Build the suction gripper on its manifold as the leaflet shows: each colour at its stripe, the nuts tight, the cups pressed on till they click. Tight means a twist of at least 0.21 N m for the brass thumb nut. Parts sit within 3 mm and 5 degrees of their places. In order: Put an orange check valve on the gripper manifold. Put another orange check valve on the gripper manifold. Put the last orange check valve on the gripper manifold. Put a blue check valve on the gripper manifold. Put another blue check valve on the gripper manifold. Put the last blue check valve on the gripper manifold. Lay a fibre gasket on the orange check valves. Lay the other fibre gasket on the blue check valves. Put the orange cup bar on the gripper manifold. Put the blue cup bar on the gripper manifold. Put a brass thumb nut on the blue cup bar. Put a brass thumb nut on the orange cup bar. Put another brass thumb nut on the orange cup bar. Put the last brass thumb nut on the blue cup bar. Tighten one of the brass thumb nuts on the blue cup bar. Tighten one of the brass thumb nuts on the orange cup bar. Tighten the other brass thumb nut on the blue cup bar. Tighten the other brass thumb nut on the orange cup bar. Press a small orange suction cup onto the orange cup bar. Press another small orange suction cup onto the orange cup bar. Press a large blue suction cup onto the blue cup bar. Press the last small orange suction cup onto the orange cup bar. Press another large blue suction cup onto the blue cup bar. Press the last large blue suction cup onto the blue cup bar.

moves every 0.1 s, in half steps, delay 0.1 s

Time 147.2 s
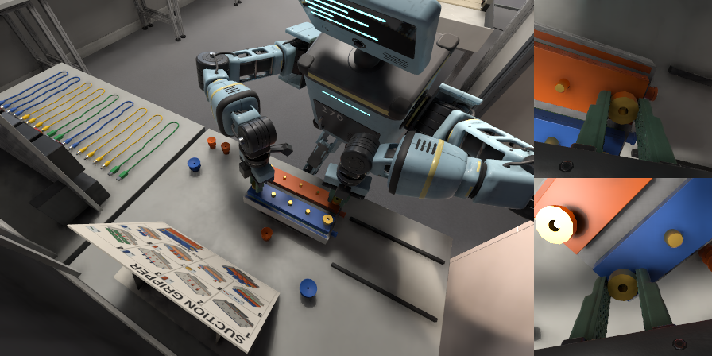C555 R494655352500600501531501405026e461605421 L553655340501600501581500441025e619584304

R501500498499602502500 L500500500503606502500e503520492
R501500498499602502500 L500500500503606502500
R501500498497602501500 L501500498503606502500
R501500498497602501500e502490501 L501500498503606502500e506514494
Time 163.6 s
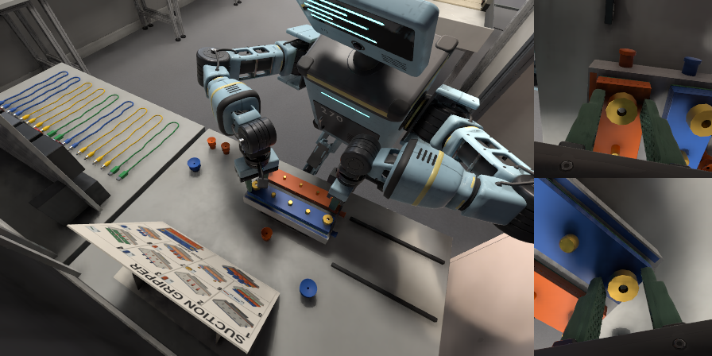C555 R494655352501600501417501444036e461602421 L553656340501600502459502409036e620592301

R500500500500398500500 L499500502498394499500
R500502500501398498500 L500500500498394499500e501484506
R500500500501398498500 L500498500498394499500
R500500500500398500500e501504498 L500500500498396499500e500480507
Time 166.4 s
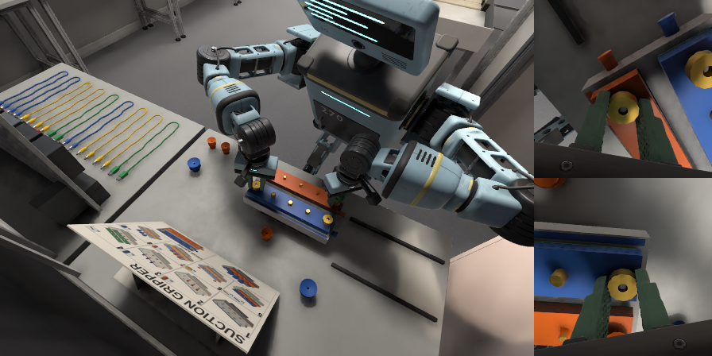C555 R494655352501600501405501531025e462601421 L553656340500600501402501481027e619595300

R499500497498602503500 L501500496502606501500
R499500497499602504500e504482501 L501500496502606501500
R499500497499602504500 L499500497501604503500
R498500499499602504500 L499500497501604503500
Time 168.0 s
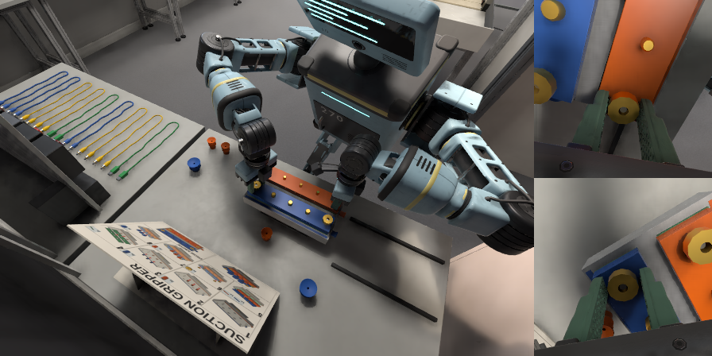C555 R494655352501600501575499567040e464592422 L553656340501600501541499591037e619603299

R500502500501412498500 L500500500500416500500
R500500500501394498500 L502500501501396498500e503488502
R500500500501390498500 L502500501499394497500
R500500500500390500500e498512499 L500498500498394499505e498484503
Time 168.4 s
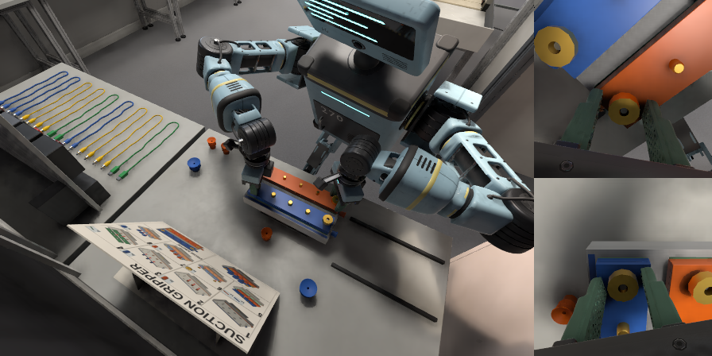C555 R494655352501600501519499598036e463595422 L553656340501600502479499598037e619601299

R500500500500390500500 L500500500498394499500
R500500500503390499500 L500500500498394499500
R500500500503390499500e499510497 L500500500500394500500e502484504
R500500500501390498500 L500500500500394500500
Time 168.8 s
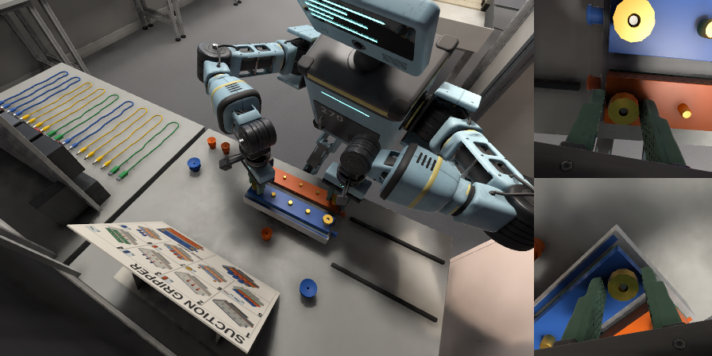C555 R494655352500600501432499573036e462599421 L553656340500600501410500544036e619598300

R501500498501390498500 L500500500499394497500
R500502500501390498500e498508499 L500502500499394497500e498488503
R500500500501390498500 L500500500498394499500
R500500500500390500500 L500498500498396499500
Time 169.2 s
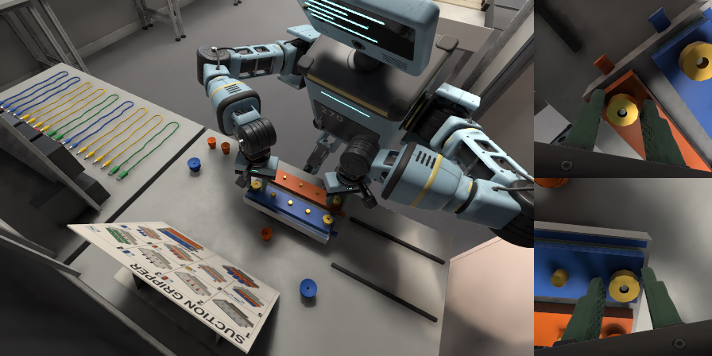C555 R494656352501600501400501509036e462601421 L553656340501600501403501475036e619596300

R500500500500390500500e498508499 L500500500498396499500e503484502
R500500500503390499500 L500500500498394499500
R500500500503390499500 L500500500500394500500e501484506
R500500500501390498500 L500500500500394500500
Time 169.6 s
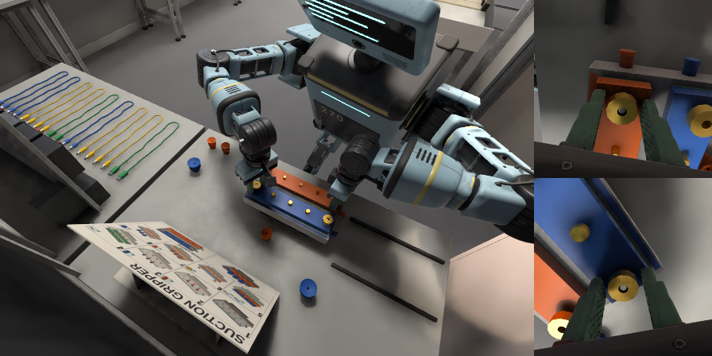C555 R494655352501600501426501432036e461603421 L553656340501600501450501413036e619593301

R500498500501390498500e499504502 L500498500498394499500e501482506
R500500500500390500500 L500500500499394497500
R501500498500390500500 L500500500499394497500
R500500500501390498500e500506500 L500500500498394499500e500478507
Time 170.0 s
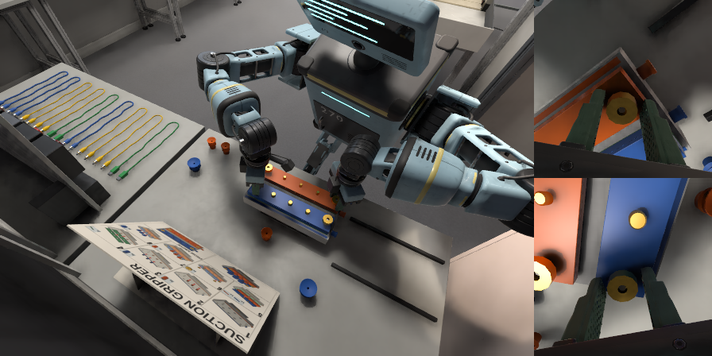C555 R494655352500600501511501401036e461605421 L553656340501600502537501407036e620589302

R500500500501390498500 L500500500498394499500
R500500500500390500500 L499500502498394499500
R500502500500398500500e501504498 L500500500498394499500e497482508
R500500500501436498500 L500500500498394499500
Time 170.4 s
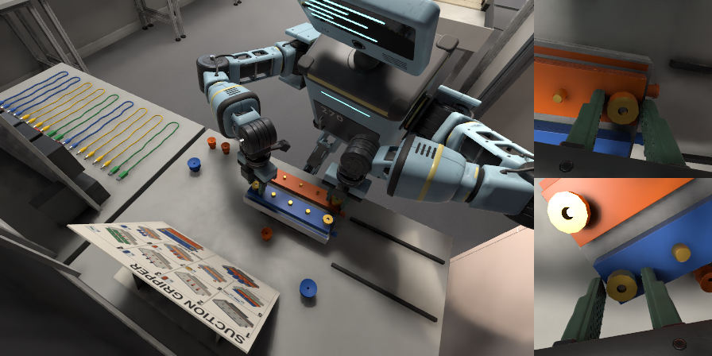C555 R494655352500600501574500433036e461607421 L553656340501600501589500454036e619586303

R500498500500478500480 L500500500500402500481
R500500500 L500500500501438498500e499490504
R500500500500506500500 L500498500501486498500
R500500500500542500500 L500498500500542500500
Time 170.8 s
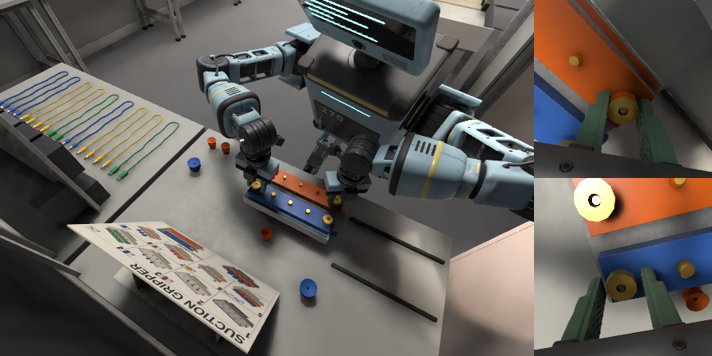C555 R494655352501600501585500447036e461606421 L553656340500600501600499508026e619582305

R500500500500582500500 L500498500500584500500e502512494
R500500500499598502500 L500498500502602501500
R500500500499600502500e501488503 L500498500502606501500
R501500498499602502500 L500498500501606503500
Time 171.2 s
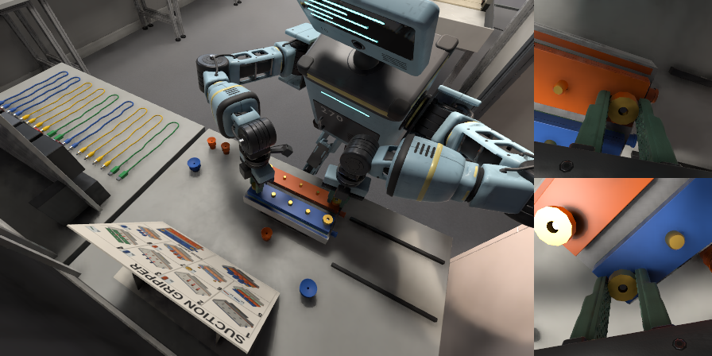C555 R494655352501600501532501405025e461605421 L553656340501600501581500441026e619586303

R501500498499602502500 L500498500502606504500
R501500498499602502500e500492500 L500498500503606502500e503518495
R501500498499602502500 L501498498502606501500
R501500498499602502500 L501498498502606504500
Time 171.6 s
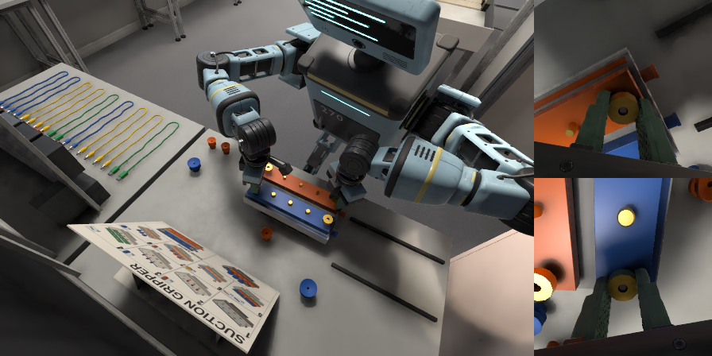C555 R494656352501600502465502406025e461604421 L553656340501600501523501403026e619589302

R501500498498600503500e502488501 L501498498502606504500e505514496
R501500498498600503500 L501498498503606502500
R501500498498602503500 L501498498502608501500
R501500498498602503500e502488501 L501500498502606501500e502512497
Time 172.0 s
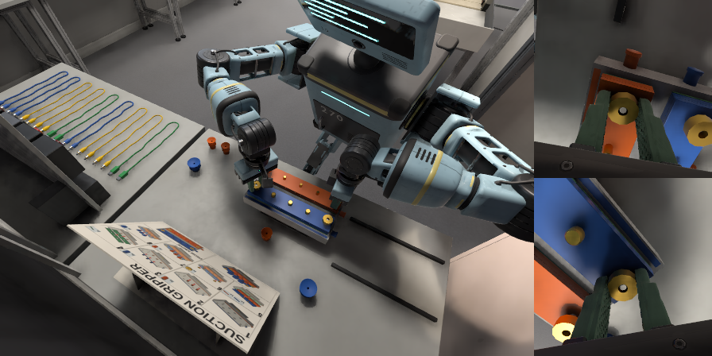C555 R494656352501600502410502456025e461603421 L553656340501600501446501416026e619592301

R501500498498602503500 L501500498502606501500
R501500498498602503500 L501500498502606501500
R501500498498602503500e502486501 L501500498502606501500e499514497
R501500498498602503500 L501500498502606501500
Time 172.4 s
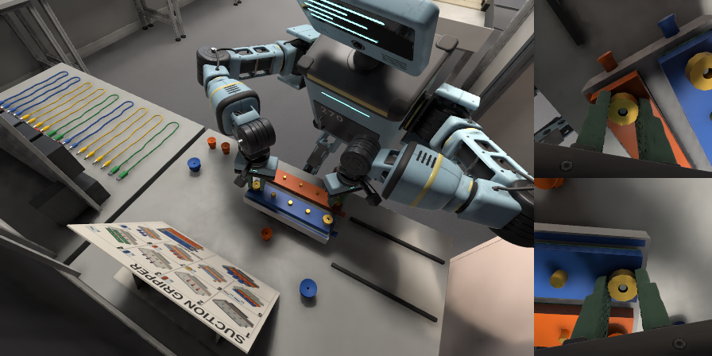C555 R494656352501600501405501532025e461601421 L553656340500600501402501481025e620596300

R501500498498602503500 L501500498502608501500e498508499
R501500498499602502500 L501500498502608501500
R500500500499604502500e503482502 L500500500502608501500
R500500500499606502500 L500500500502610501500
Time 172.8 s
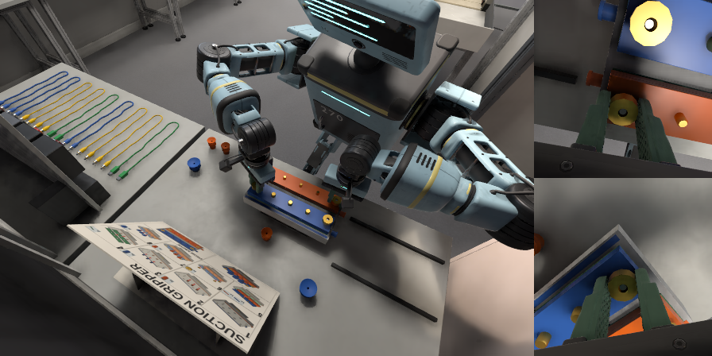C555 R494656352501600501452500588025e462599421 L553656340500600501417500556026e619598300

R500500500499608502500 L502500501502612501500e499512497
R500500500499606502500 L503500499501612503500
R500500500500598500500 L503500499499602502500e501508498
R500500500500562500500 L501500498500564500500
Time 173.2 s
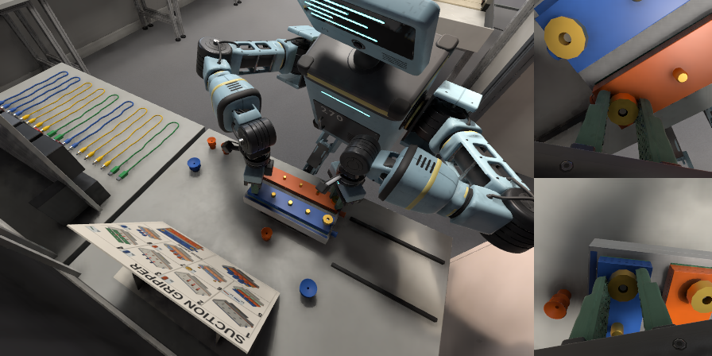C555 R494656352501600500527499596026e463595422 L553656340500600501483499599027e619601299

R500500500502524501500 L501500498
hold
R500500500500504500500 L501500498500504500500
hold
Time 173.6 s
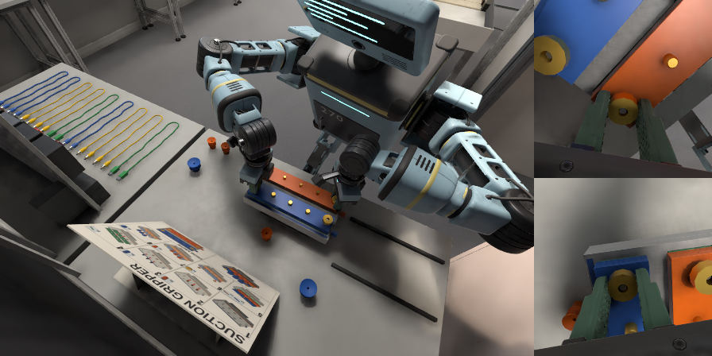C555 R494656352500600501543499590026e463595421 L553656340501600501502499600027e619602299

hold
R500500500500528500500 L501500498500528500500
R500500500500552500500e504490498 L501500498502552501500
R500500500500556500500 L501500498502554501500
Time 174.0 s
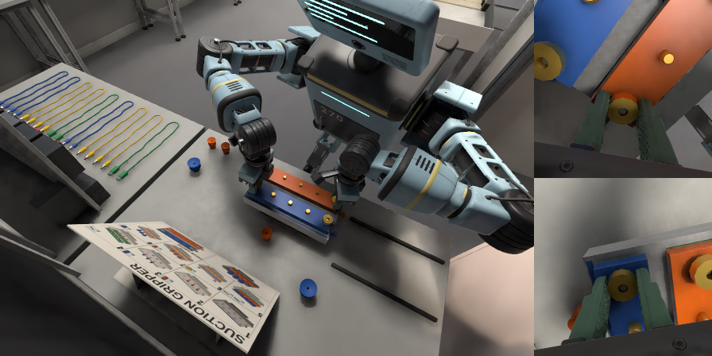C555 R494656352501600501559499581027e463594421 L553656340501600501520498598027e619603299

R500500500500546500500 L501500498500544500500
R500500500500528500500 L499500497500526500500
hold
hold
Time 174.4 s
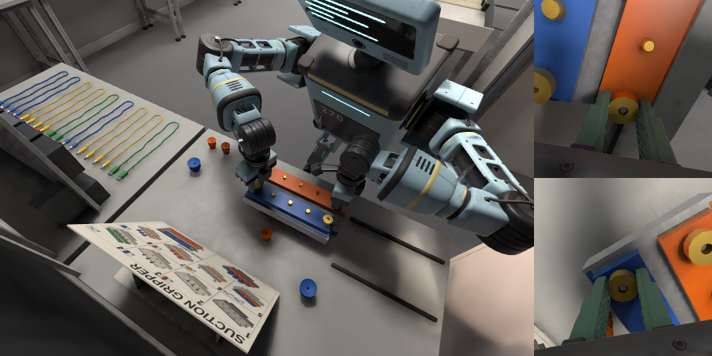C555 R494656352501600501575499566026e463593422 L553656340501600501541498591026e619603299

R500500500500500500515 L499500497500498500514
R500500500500500500511 L499500497500498500511
L500500500
hold
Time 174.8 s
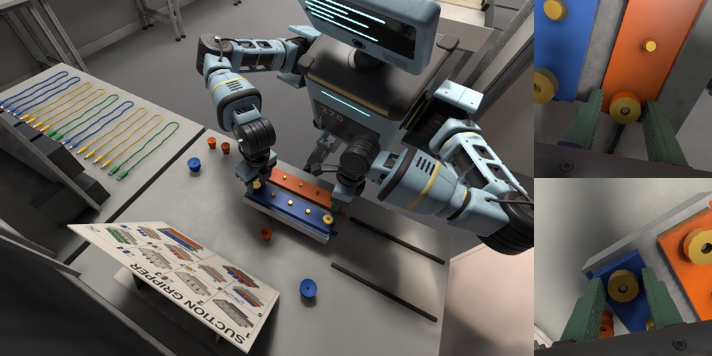C555 R494656352501600501575499566037e463593422 L553656339501600501540499591037e619603299

R500496500 L499498502
R500480500 L500480500
R502460504500498500500e501492503 L498458496500498500500e505474503
R508442513499490502500e504466512 L493442486499490502500e505466508
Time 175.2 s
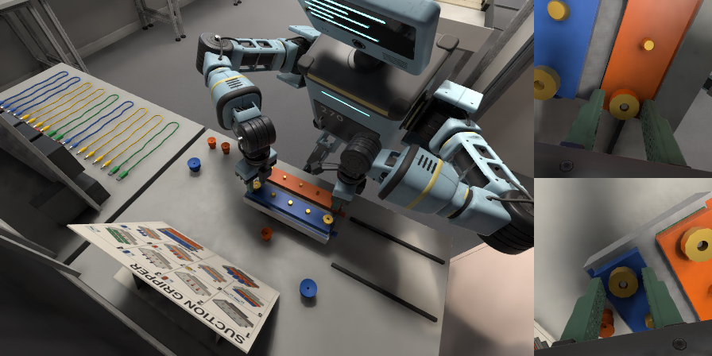C555 R494651352501600501575499567037e463592422 L553652339501600501540499592037e619601299

R516440527499480502500 L486442474499480502504e503468507
R526466544500472500500 L475468458500470500500
R532500557501466498500 L468500443500466500497
R528518552500468500500 L468516446498470499500
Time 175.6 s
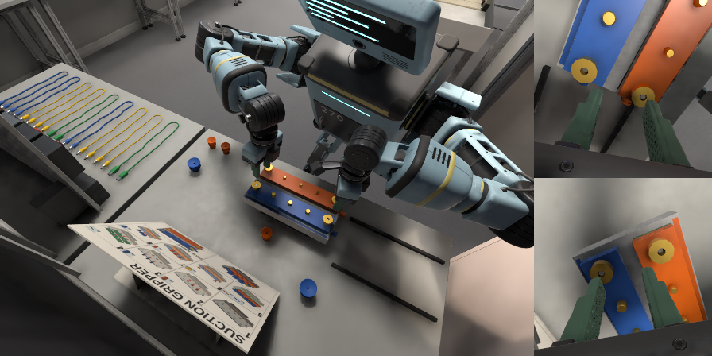C555 R499643359500600500563500578037e463587426 L549644332500600501524499597041e619597300

R524518540500476500500 L477516459497476501500
R516512527500484500500 L486514474499484502500
R511508517500490500500 L491508485500490500500
R505504508 L495504492
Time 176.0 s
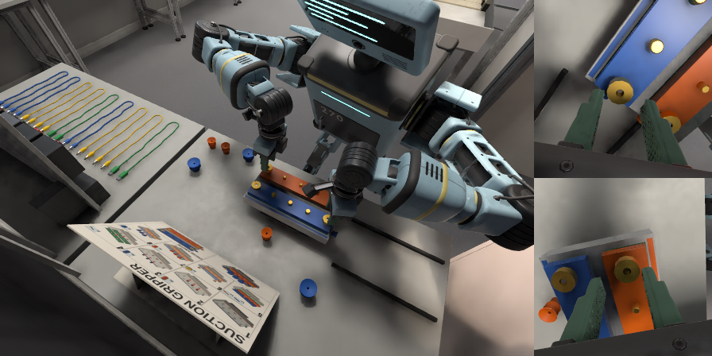C555 R503646367500600499549501587037e460588431 L544647324500600501508499600038e618599300

hold
hold
hold
R500514500 L500512500
R499526502 L500524500
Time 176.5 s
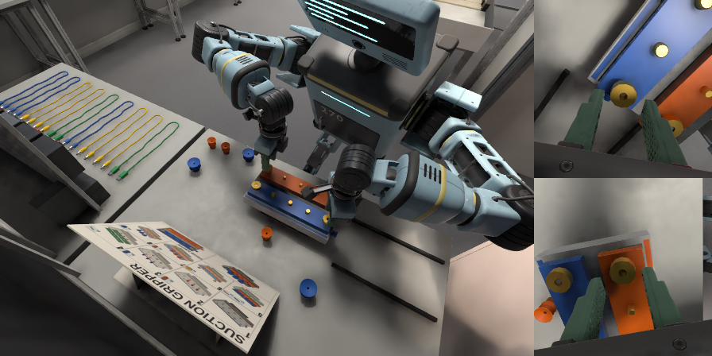C555 R504647367500600499548501588037e460589431 L544648324500600500507500600038e617600300

R499530502 L500530500
R500528500e499506497 L500526500
R500520500 L501518503
R500510500500492500500 L502512501499492502500
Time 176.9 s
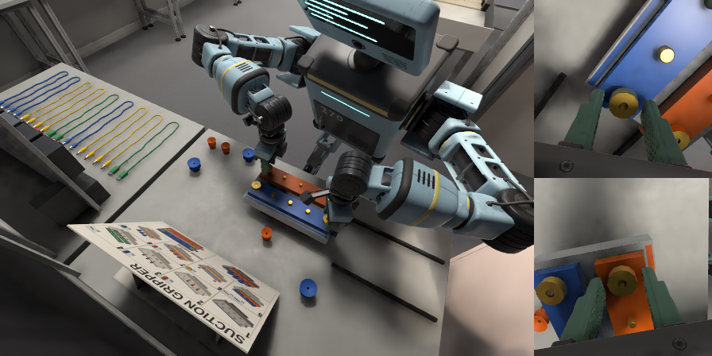C555 R503653368500600500548500588037e459591430 L544653324500600500507500600038e617602299

R500504500503454499500 L500506500500454500500e501492503
R500500500503416499500 L500502500500414500500
R500500500501398498500 L498498499500398500500
R500502500500394500500e496514499 L500500500500394500500e499486504
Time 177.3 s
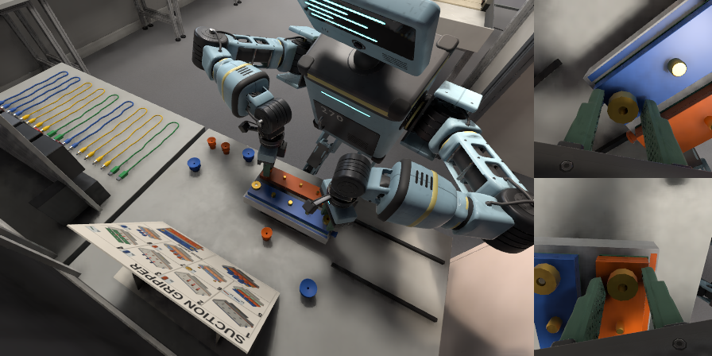C555 R503654368500600500507500600037e458594430 L544655324500600500464500593038e617601299

R501500498502394501500 L500500500498392499500
R502500501502394501500 L500498500500394500500
R500500500503394499500 L500498500500394500500
R498500499503394499500e498510499 L500500500500394500500e501486503
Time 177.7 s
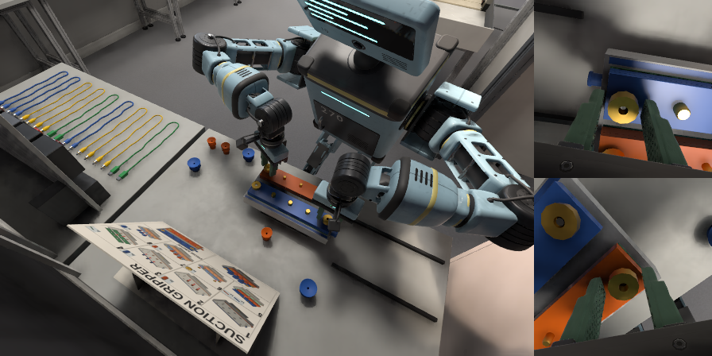C555 R503654368500600500433500574037e458598429 L544654324500600500408500538038e617599300

R500500500500394500500 L500500500500394500500
R502500501500394500500 L500500500500392500500
R500500500503394499500e501510496 L500500500500392500500
R499500497502394501500 L500500500500394500500
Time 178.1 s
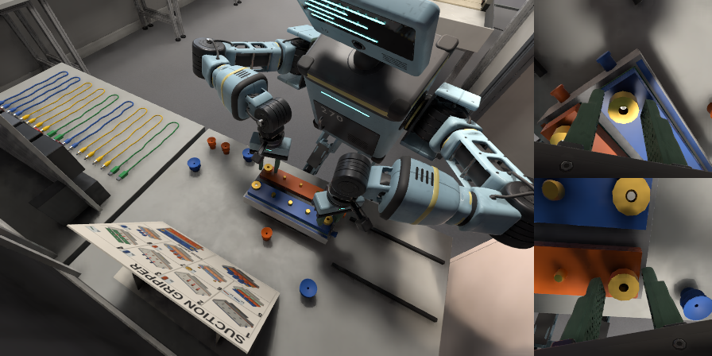C555 R503654368500600500401500513037e457600429 L544654324500600500405500469038e617597300

R501500498502394501500 L500500500500394500500e497484505
R502500501502394501500 L500500500500394500500
R500500500502394501500e497510501 L500500500500394500500
R500500500503394499500 L500500500498394499500
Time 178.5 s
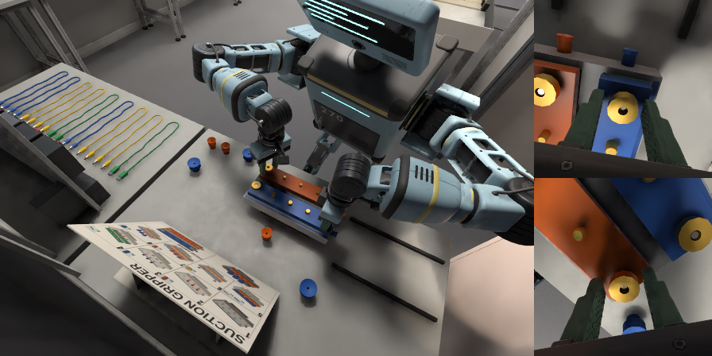C555 R503654368500600500422500437037e457602429 L544655324500600500457500410038e618594301

R500500500503394499500 L500500500498394499500e497482505
R500500500500394500500 L499500502500394500500
R500500500500394500500e501504498 L499500502500392500500
R500500500502394501500 L500500500500392500500
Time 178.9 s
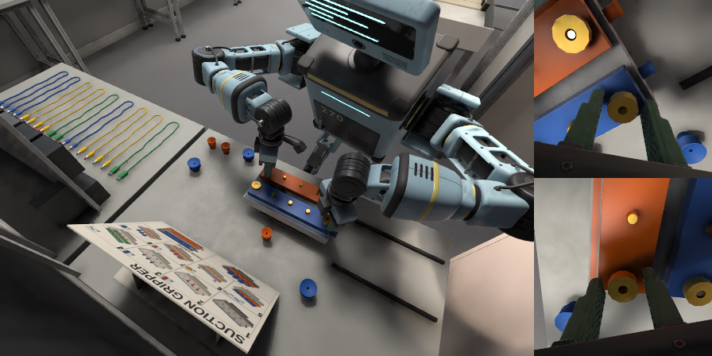C555 R503654368500600500501500400037e457605429 L544655324500600500545500411038e617591302

R500500500502394501500 L501500498500394500500e501484506
R500502500503400499479 L501500498500402500479
R500500500500438500500 L500500500500438500500
R500498500500486500500 L499498502500484500500
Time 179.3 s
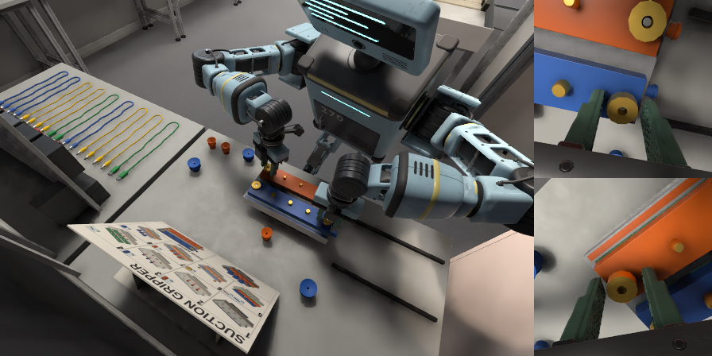C555 R503654368500600500564500424037e457607428 L544655324500600500591500460031e618588303

R501500498498542499500e502490501 L500500500500542500500
R501500498498588499500 L500500500500588500500
R501500498497608501500 L500500500500606500500
R501500498497610501500e499492502 L500500500500610500500
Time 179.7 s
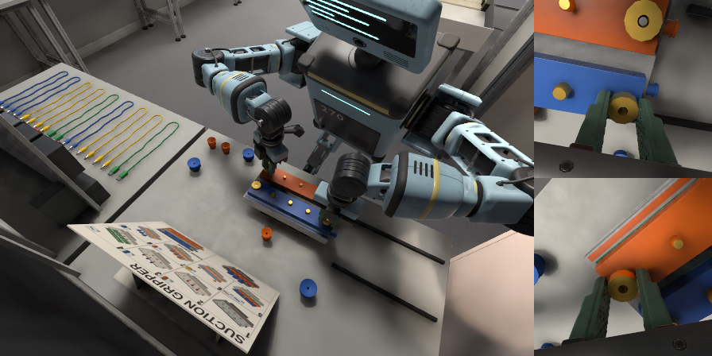C555 R503654368500600500544500410027e457606429 L544655324500600500580500439026e617589302

R501500498497610501500 L500500500500610500500e502514497
R501500498497610501500 L500500500500610500500
R501500498497610501500e502486501 L500500500500610500500
R501500498497610501500 L500500500502610501500
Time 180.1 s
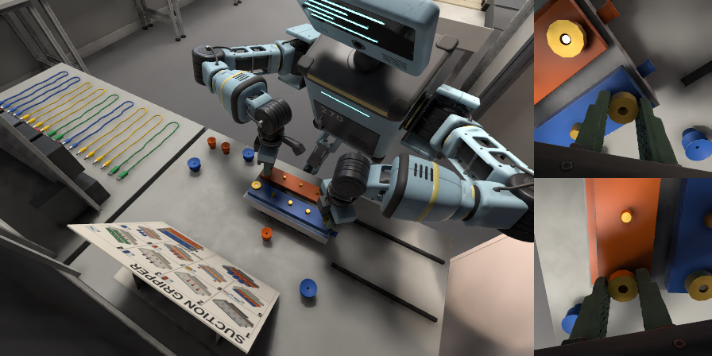C555 R503654368500600501463501407027e457604428 L544655324500600500509500400026e617593301

R500500500496608499500 L500500500502610501500e502512497
R502500501496608502500 L500500500500608500500
R502500501496610502500e502486501 L500500500500608500500
R502500501499610502500 L500500500502610501500
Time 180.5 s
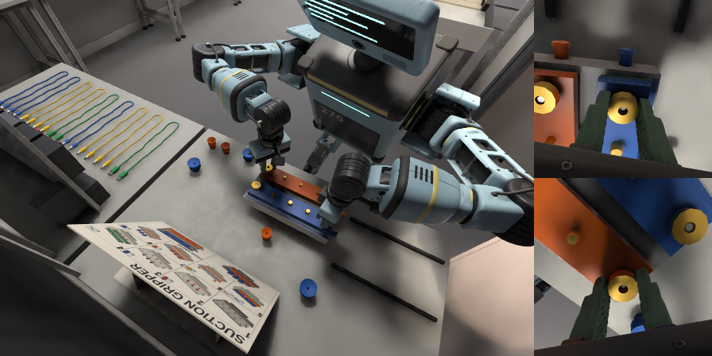C555 R503654368500600500403500474026e457601429 L544655324500600500425500434026e617596300

R502500501499610502500e504480501 L500500500502610501500
R502500501499610502500 L500500500500610500500e498508499
R502500501499610502500 L500500500500610500500
R502500501497608501500 L500500500500610500500
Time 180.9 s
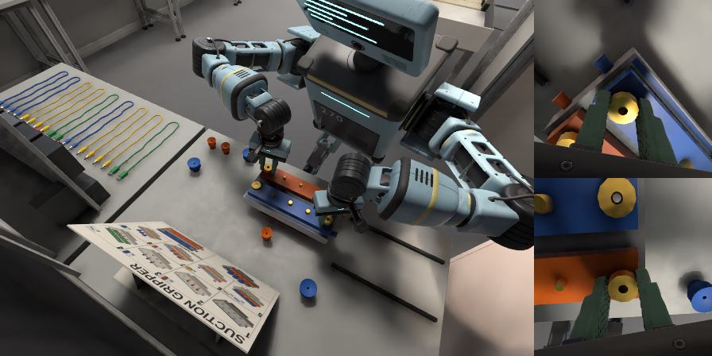C555 R503654367500600500411500545026e458598429 L544655324500600500400500501026e617598300

R502500501497608501500 L500500500500610500500e498508499
R502500501498610499500e503484502 L500500500500610500500
R502500501498610499500 L500500500500608500500
R502500501497610501500 L500500500500608500500
